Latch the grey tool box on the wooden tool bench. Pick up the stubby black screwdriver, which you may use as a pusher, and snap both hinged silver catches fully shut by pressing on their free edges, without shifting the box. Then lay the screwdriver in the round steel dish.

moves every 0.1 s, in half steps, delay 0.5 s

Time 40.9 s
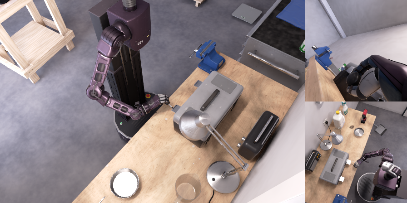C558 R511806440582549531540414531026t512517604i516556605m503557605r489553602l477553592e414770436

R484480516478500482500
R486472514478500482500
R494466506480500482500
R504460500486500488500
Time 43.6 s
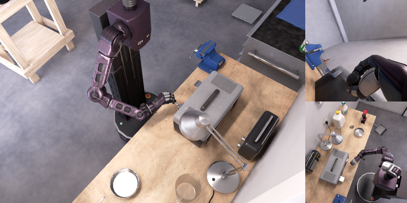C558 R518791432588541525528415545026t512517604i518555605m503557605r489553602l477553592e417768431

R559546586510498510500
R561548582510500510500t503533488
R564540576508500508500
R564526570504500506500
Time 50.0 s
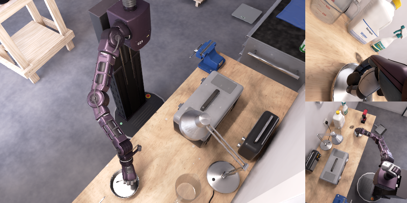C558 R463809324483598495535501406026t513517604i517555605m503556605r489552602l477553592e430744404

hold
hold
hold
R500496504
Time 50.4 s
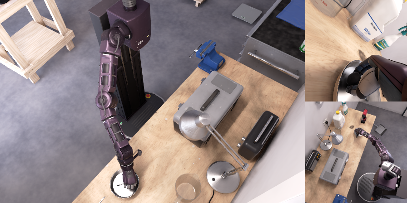C558 R463815323482598494535501406026t513517604i517555605m503556605r489552602l477553592e438747404

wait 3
Rt500517496i500492498m500495498r501497499
Rt499500500i500499500m500499500r500499500
Rt500498500i500502500m500502500r500502500l500502500
Rt500496500i500504500m500504500r500505500l500505500
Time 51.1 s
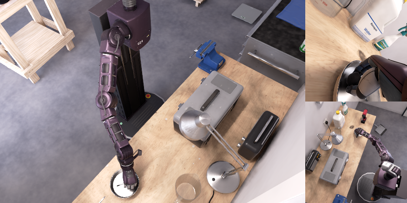C558 R463815323482598494535501406026t513517604i517555605m503556605r489552602l477553592e438747404

Rt500492499i500511500m500510500r500513500l499515500
Rt500485499i500519500m500518500r500519500l500521500
Rt500490500i501515500m500514500r500515500l499517500
Rt500495500r500511500l501509499
Rt500501501l501503499
hold
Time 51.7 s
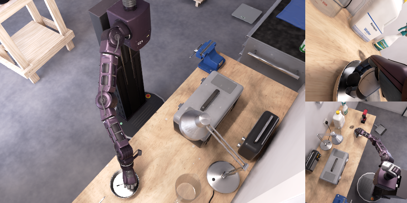C558 R463815323482598494535501406031t513514605i517557605m503558605r489554602l477555592e437747404

Rt500501500
hold
R500488504
R500472504
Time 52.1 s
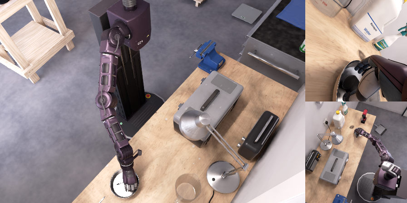C558 R463815323482598494535501406059t513502604i517574605m503574605r489572602l476575592e437747404

R498452504
R498436506
R488422512
R474414524
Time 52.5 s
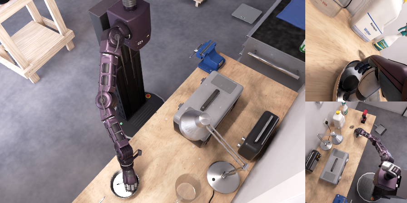C558 R463815323482598494535501406058t513504605i518575605m503574605r489575602l477576591e437747404

R460410536
R452408544
R460430538
R480462522
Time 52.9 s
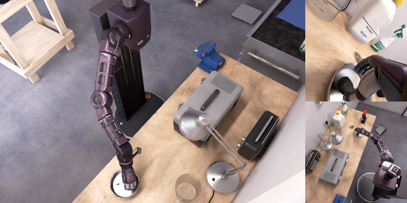C558 R463805323482598494535501406058t513504604i518575605m503574605r489575602l477576591e428741403

hold
hold
hold
hold
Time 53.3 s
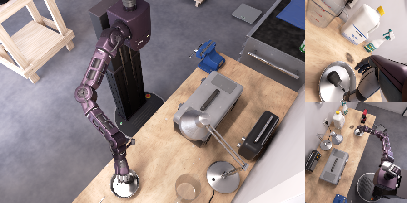C558 R455789328482598493535500406058t513504604i518575605m503574605r489575602l477576591e413731404

hold
hold
R498500502
hold
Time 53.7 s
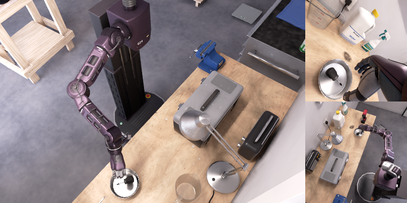C558 R453784331482598494535501406058t513504604i518575605m503574605r489575602l477576591e409726405

hold
hold
hold
hold
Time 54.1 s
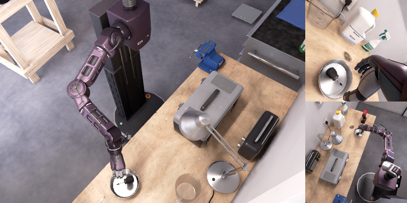C558 R453784331482598494535501406058t513504604i518575605m503574605r489575602l477576591e409726405

hold
hold
hold
hold
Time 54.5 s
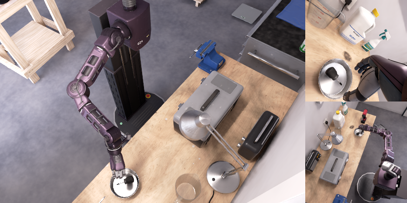C558 R452785331482598494535501406058t513504604i518575605m503574605r489575602l477576591e409726405

hold
hold
hold
hold
